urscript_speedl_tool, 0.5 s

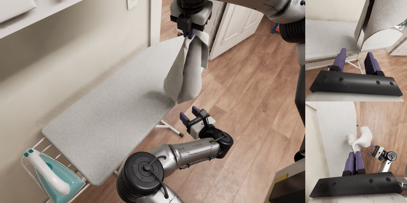R 118 334 499, 18 94 30, 86 0 -52, 4. L 160 657 412, -48 21 85, 87 0 50, 51. Base. Camera 1640, 2 81 58, 100 -2 0

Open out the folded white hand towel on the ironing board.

speedl(in_tool([0.000, 0.000, 0.000, 0.00, 0.00, 0.00]), a=5) # right
rq_move(255) # right
speedl(in_tool([0.014, -0.003, 0.054, 0.01, -0.05, -0.01]), a=5) # left
rq_move(173) # left
set_base([0.000, 0.000, 0.000])
